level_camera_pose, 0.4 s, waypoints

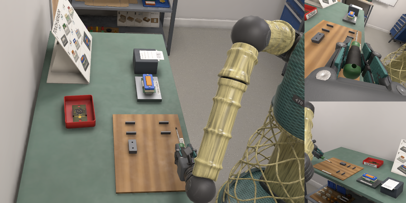R 201 945 892, -10 35 93, 99 0 11, 30. Base. Camera 1066, 6 63 77, 100 -10 0
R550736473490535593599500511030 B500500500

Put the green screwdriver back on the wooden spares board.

R550750472491535593600500510020
